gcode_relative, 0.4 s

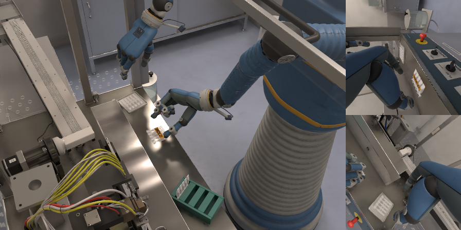R 700 -380 214, 8 -25 -97, 93 36 -2, 58, tips 26 17 198, 26 132 200, 11 70 119, -19 64 106. L 677 -159 70, 82 1 -57, -1 100 0, 62, tips 26 -14 198, 27 -135 199, 10 -70 120, -18 -65 107. Camera 1086 761 1155, -31 -62 -72, -89 45 0

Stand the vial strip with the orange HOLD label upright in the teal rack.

T1 G91 G1 X0.0 Y0.0 Z0.0 A0.0 B0.0 C0.0 S58.2
T2 G91 G1 X0.3 Y-0.7 Z-0.7 A0.0 B0.0 C0.0 S62.3
